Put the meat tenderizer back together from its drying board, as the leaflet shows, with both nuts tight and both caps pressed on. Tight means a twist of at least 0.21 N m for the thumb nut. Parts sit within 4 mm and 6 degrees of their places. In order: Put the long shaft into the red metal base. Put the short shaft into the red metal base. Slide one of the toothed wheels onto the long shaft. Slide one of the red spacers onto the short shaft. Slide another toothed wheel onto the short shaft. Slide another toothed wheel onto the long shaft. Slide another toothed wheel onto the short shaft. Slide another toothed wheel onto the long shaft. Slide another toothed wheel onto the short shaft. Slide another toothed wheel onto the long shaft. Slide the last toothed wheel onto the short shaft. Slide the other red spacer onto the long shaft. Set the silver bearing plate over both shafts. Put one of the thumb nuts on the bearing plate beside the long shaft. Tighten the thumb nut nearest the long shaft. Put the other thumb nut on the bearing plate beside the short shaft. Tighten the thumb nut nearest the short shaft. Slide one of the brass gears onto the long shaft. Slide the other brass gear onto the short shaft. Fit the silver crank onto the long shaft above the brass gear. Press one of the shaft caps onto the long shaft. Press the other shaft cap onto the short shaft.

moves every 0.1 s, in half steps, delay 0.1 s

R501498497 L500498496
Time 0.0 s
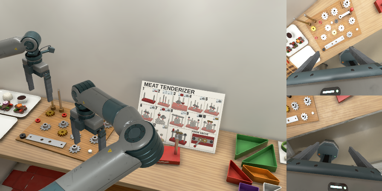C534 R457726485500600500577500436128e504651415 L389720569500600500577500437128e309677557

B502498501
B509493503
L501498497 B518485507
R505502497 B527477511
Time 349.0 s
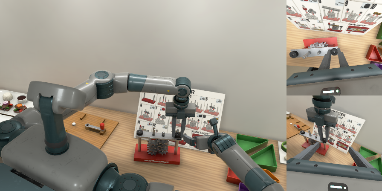C534 R570737523486555583599500516128e601695385 L548758545500600500599500488027e463690547

L496496499500652500500
L496496499500648500500
L496498501502622499500
L498498501502590499500
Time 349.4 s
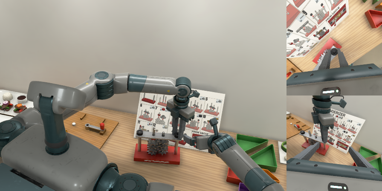C534 R570737523486555583599500516128e601695385 L548758545500600500559500419027e463690547

L498498501500554500500
hold
hold
hold
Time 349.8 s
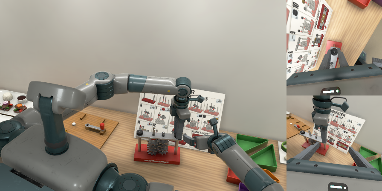C534 R570737523486555583599500516128e601695385 L548758545500600500523500403027e463691547

hold
hold
L496498501502498499515
L496498501500498500511
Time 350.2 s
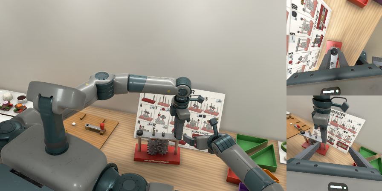C534 R570737523486555583599500516128e601695385 L548758545500600500521500402030e463691546

hold
L498498499500500500500
hold
hold
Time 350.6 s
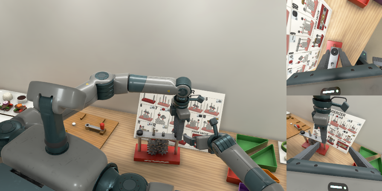C534 R570737523486555583599500516128e601695385 L548758546500600500522500402038e463690547

hold
hold
L496498499500484500500
L495498497500464500500
L495496497500426500500
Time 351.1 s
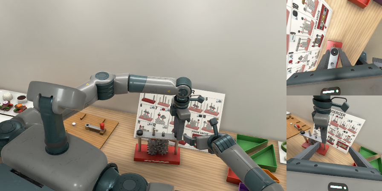C534 R570737523486555583599500516128e601695385 L548758546500600500525500403038e463690546

L496496499499392498500
L498496499499366498500
L498496499500354500500
L498496499500350500500
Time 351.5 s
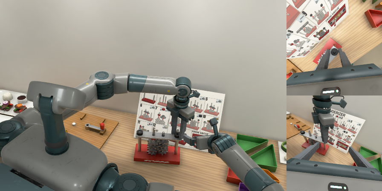C534 R570737523486555583599500516128e601695385 L548758545500600500573500431038e463690547

L495498497500348500500
L495498497500348500500
L496498499500348500500
L496498499500348500500
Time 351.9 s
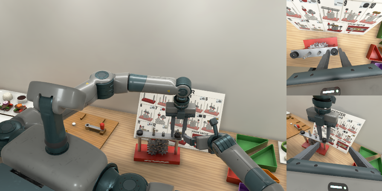C534 R570737523486555583599500516128e601695385 L548758544500600500600500506038e463689547

L498498499502348499500
L498500499502348499500
L498500499502348499500
L496498499499348498500
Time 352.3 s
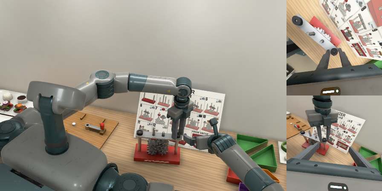C534 R570737523486555583599500516128e601695385 L549758544499600501563500577038e463689546

L496498499499348498500
L496498499499348498500
L498498499500348500500
L498498499500348500500
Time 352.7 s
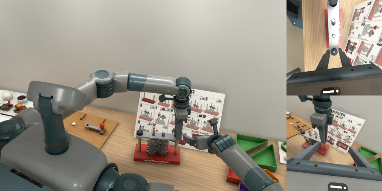C534 R570737523486555583599500516128e601695385 L549758544500600500486500599038e463688546

L498496499500348500500
L496496499502348499500
L494496500502348499500
L496496499500348500500
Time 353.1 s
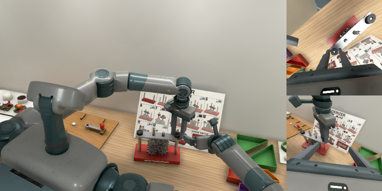C534 R570737523486555583599500516128e601695385 L549758545500600500418500557038e463687546

L496496499500348500500
L498498499500348500500
L496498499500348500500
L496498499500348500500
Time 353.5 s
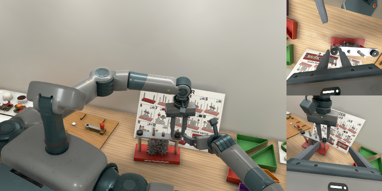C534 R570737523486555583599500516128e601695385 L549758545500600500402500479038e463686546

L496498499500354500500e506488492
L496498499500378500500
L498498499502410499500
L498498499500446500500
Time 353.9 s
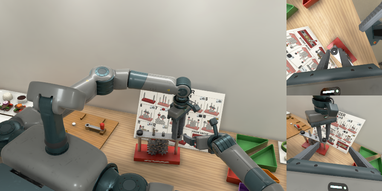C534 R570737523486555583599500516128e601695385 L548758546500600500443500418038e463684546

hold
L496498499
hold
hold
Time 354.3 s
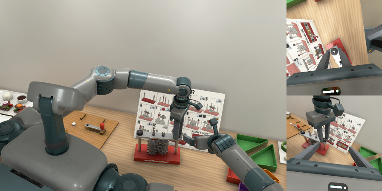C534 R570737523486555583599500516128e601695385 L548758546500600500457500410038e463683546

hold
L498498499502500499495
hold
L498498499500500500495
L496496499500500500495
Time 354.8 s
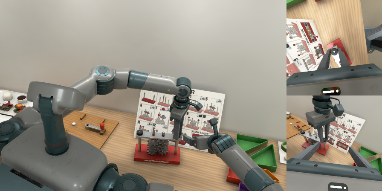C534 R570737523486555583599500516128e601695385 L548758546500600500457500410031e463683546

L496496499499500498495
L496496499499500498495
hold
L496496499500500500495
